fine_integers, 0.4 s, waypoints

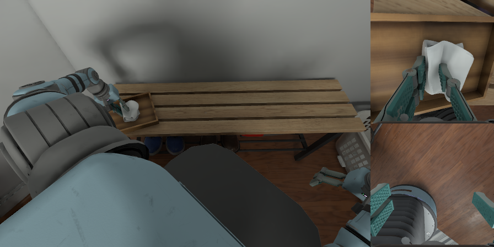R 454 -212 599, 0 0 -100, 0 -100 0, 120. L 228 589 493, 23 -12 -97, 86 -45 26, 21. Camera 82 47 1188, 36 35 -86, 69 -72 -1
45434,-21171,59931,31407,-5,-25,11994,22778,58874,49270,24882,15117,2031,2094

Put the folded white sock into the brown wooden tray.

45468,-21124,59922,31407,-9,-19,11999,23355,58517,49243,24897,15047,1770,1109
